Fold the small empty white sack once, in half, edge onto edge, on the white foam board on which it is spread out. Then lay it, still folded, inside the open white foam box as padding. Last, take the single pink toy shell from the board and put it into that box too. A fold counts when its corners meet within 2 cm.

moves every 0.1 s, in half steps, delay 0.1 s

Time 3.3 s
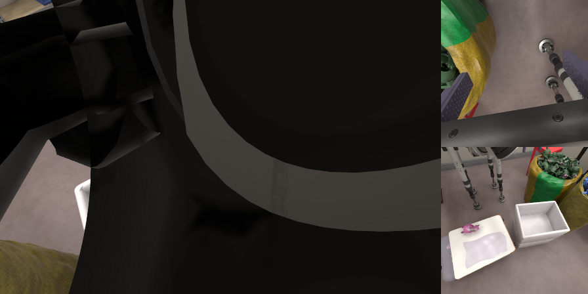C555 R502561241500600500568500573110e511523330

hold
R504506516
R507516540
R510526567
R515534587500502500500e558536580
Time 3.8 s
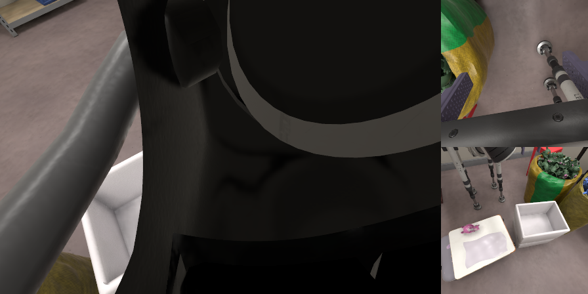C555 R503563247500600499568500573110e513525333

R519540600e588520590
R518540603e597526587
R518540603501502499500e606524579
R518540603e613524570
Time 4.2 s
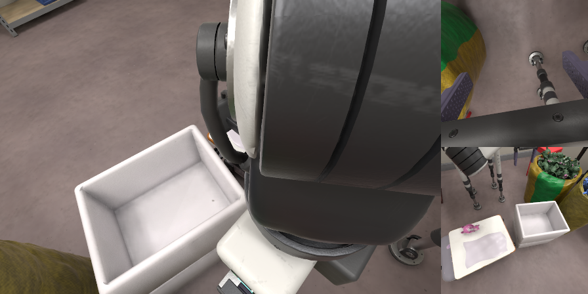C555 R507572268500600499569501573110e530531351

R518540603e626514560
R517540604e627520549
R518540603e619538540
R518540603500502500500e622528526
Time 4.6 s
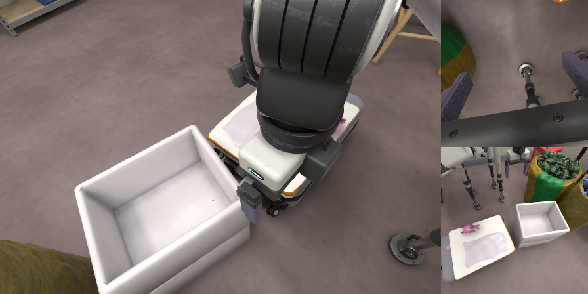C555 R510580290500600499569500572110e556536364

R518540603e624520516
R518540603503502500500e613532510
R517540601503502500500e599544504
R516540603e592540497
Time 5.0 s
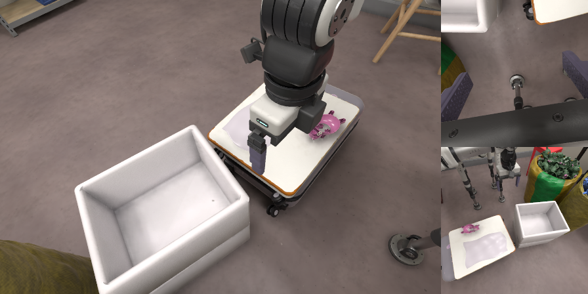C555 R515589312500600499570500571110e581544369

R517540604e591510487
R518540603501502499500e584506485
R518538603e564518484
R516540603500502500500e557528485
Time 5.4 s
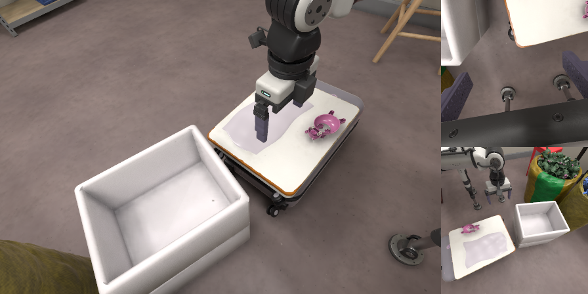C555 R518597331500600500571500571110e601549366

R516540603
R516540603501502501500
R516540603503502500500
R517540604e521518494
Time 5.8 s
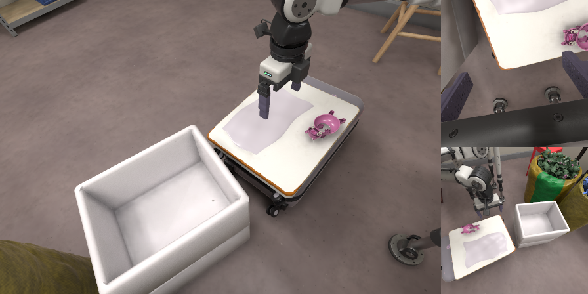C555 R522605353500600499571501570110e612555363

R517540604
R516540603500502500500
R516542603
R516540603e496514501
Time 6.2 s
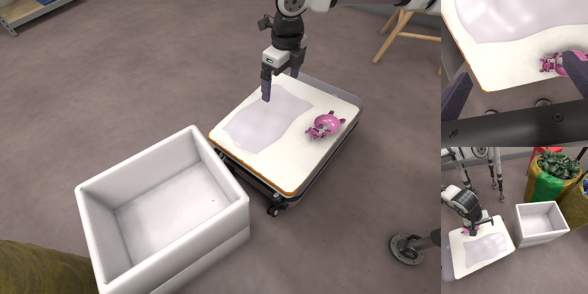C555 R526615378500600499572501569110e615560362

R516540600503502500500e490508504
R514538598
R512534584
R506524563
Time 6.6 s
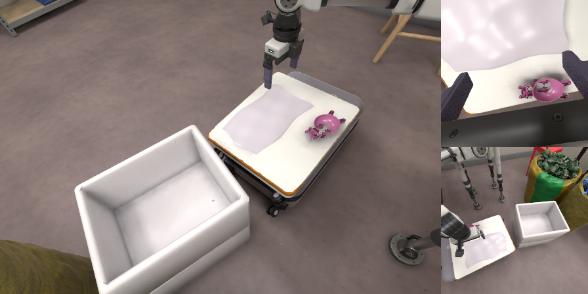C555 R530624399500600500573500569110e614563362

R501514537
R501504516
hold
hold
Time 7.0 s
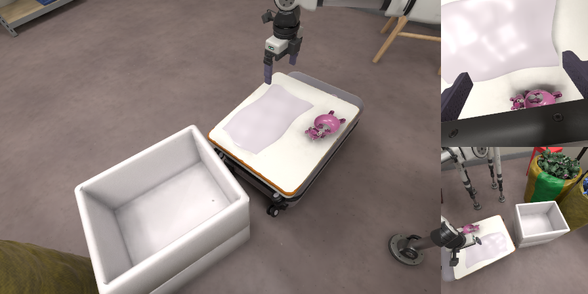C555 R531626406500600500573500569110e611565363

R497500500500502500500
hold
R497504497500500500500
R492518491
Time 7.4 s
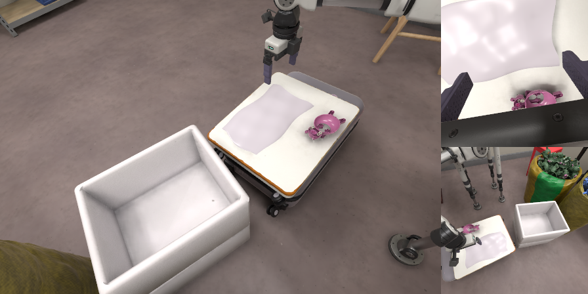C555 R531626406500600500573500568110e611565363

R486536485500498500500
R477558478e486524502
R470572470500496500500e484530501
R467580465500496500500e479538501
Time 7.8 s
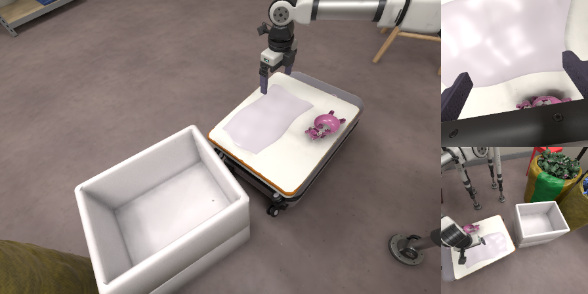C555 R527635402500600500572500569110e609569363

R469582466500496500500e477544499
R473578471500496500500e477540499
R480570478e482536498
R486556485e486528497
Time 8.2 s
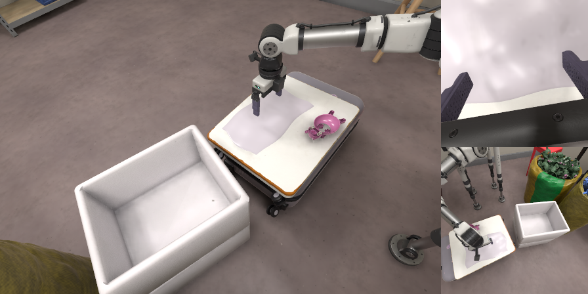C555 R521652395500600500570500571110e605577363

R493546493
R497540497
R499534499
R500518500
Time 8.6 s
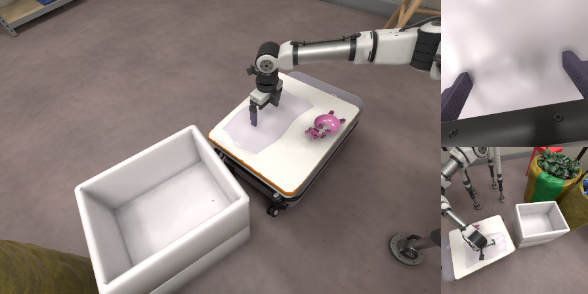C555 R519662394500600500570500571110e602583363

R500506500
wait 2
R500500500
R500504500
R500508500
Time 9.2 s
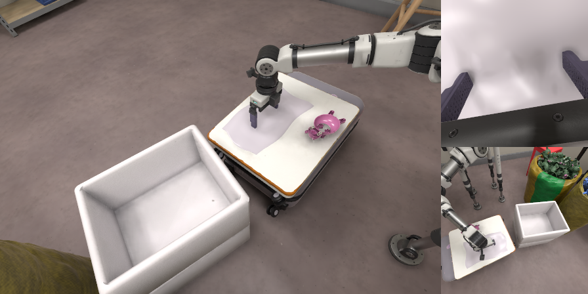C555 R519664394500600500570500571110e602584362

R500508500
R500508500
R500510500
hold
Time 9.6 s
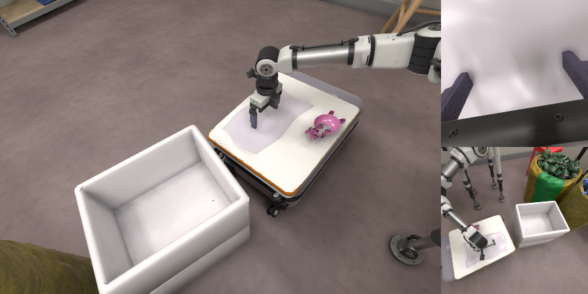C555 R519665394500600500570500571110e602585362

hold
R501508499
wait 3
R503508500500500500496
hold
R501508499501500499496
hold
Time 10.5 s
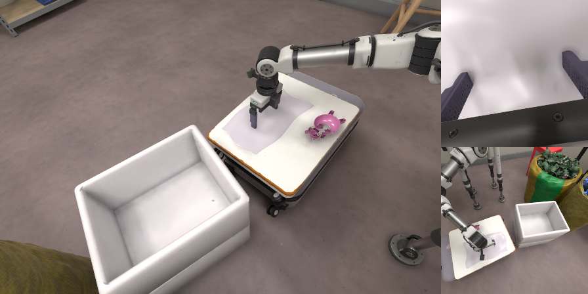C555 R519665394499600500570500571110e602585362

hold
R501510501
R501510501499500499493
hold
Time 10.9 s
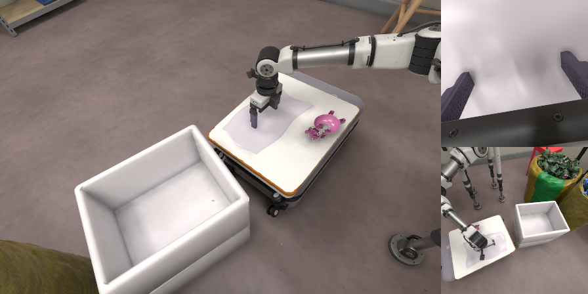C555 R519665394499600500570500571106e602585362

R501508499
hold
R501508499501500499492
hold
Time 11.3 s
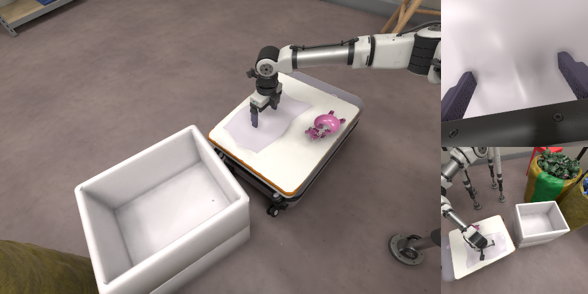C555 R519665394500600500570500571100e602585362

R501510499
hold
R503508500500500500490
R503510500500500500490
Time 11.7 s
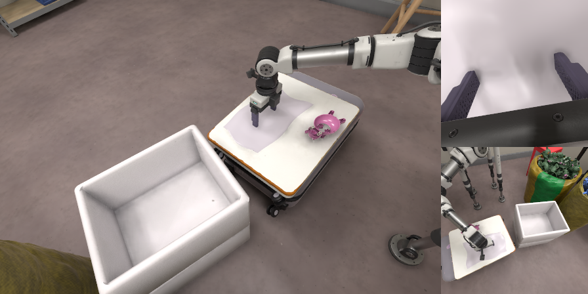C555 R519665394499600500570500571092e602585362

R501510499500500497496
hold
R501508499500500500490
R503508500500500500490
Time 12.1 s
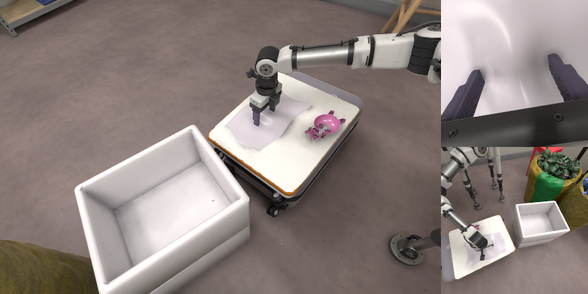C555 R519665394500600500570500571079e601585362

R501508499501500499490
R501510499501500499490
R501510499499500499490
R503508500
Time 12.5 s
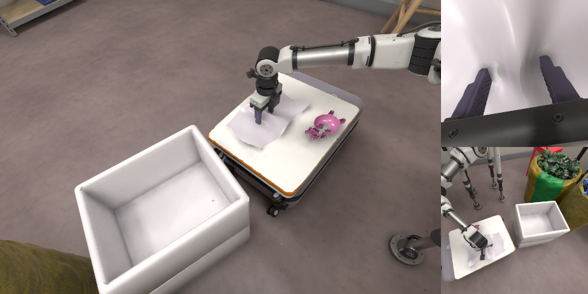C555 R519665394499600500570500571060e602585362

R501508499501500499497
R501510499
R501510499500500500490
R503508500499500499490
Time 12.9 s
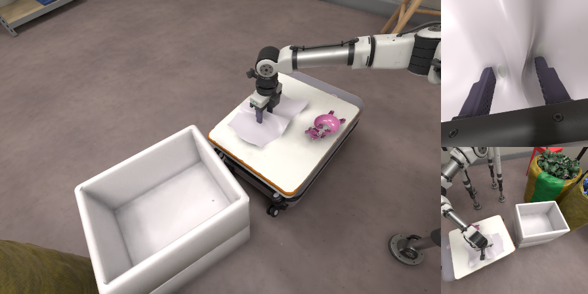C555 R519665394500600500570500572049e602585362

R503508500500502497490
R503510500501502499490
R503510500500500500490
R503508500500500500490
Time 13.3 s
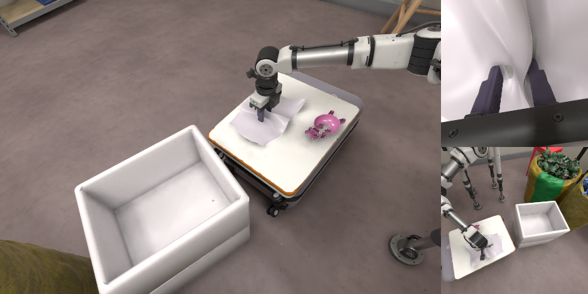C555 R519665394500600500570500571031e602585362

R501510499501500499490
R501510499501500499490
R501510499499500499492
R501508499499500499492
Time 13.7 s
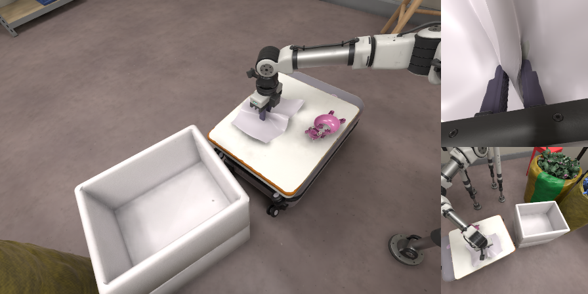C555 R519665394500600501570500571016e602585362

R500510497500500500493
R500510497500500500493
R500512497499500499494
R500512497499500499494
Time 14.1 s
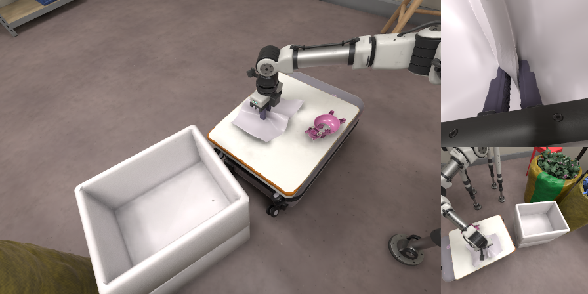C555 R519664394499600500570500571012e602585362

R501512499500500500494
hold
R500498500
R500482497496500501500
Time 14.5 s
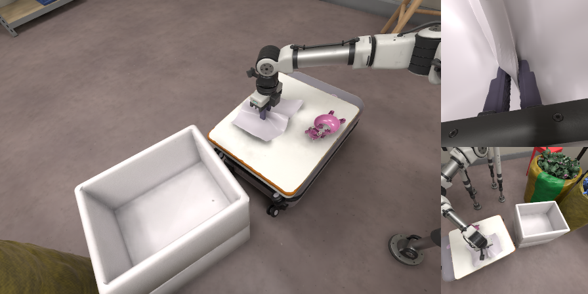C555 R519664394499600500570500571012e602585362

R499464493493500504495
R496436490491500508500
R495418488487500512500e523474501
R491434487481500518500e520486498
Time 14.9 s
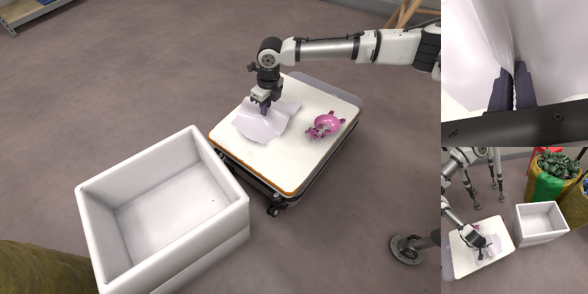C555 R519656393496600496570505571005e604583362

R489458488475500523500
R488470487472500526500
R485470487473500527500
R484470485475500526500
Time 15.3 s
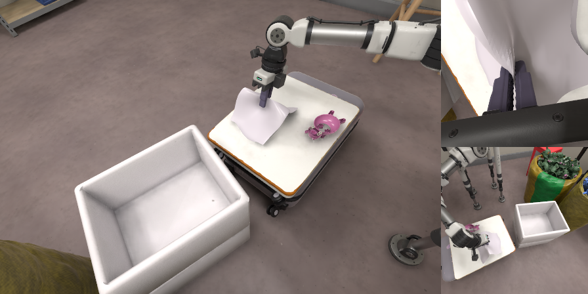C555 R517645390481596480567528569005e608583360

R486470485472500526500
R486470485472500526500
R486470485472500526500e500524489
R486468485474500524500e499522490
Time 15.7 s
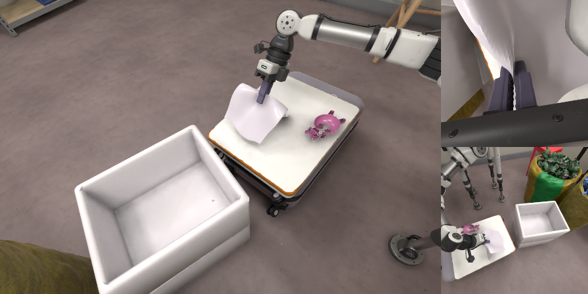C555 R514639388465587464561550562005e610590358

R488470487475500523500e498522491
R492482491485500514500
hold
hold
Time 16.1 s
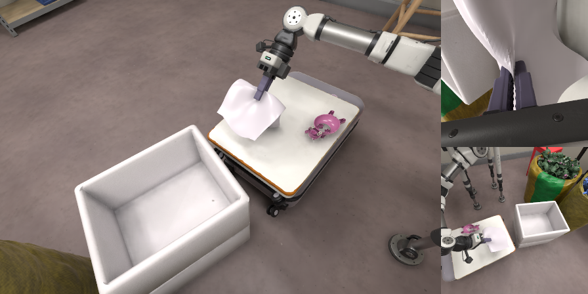C555 R511632385451571449550570551005e609594356

R500502500500500500500
hold
hold
R503500503493500507500
R507500507484500518500
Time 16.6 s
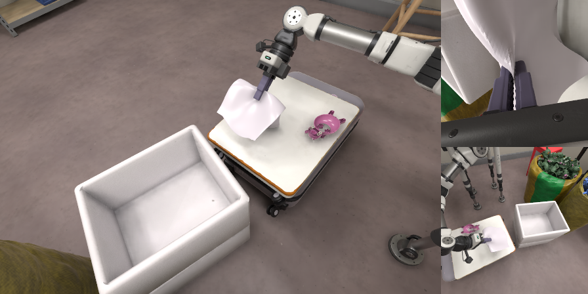C555 R511632385451571449550570551005e609594356

R511502512476500525500
R511502515475500526500
R518512519479500519500
R527528527488500511500
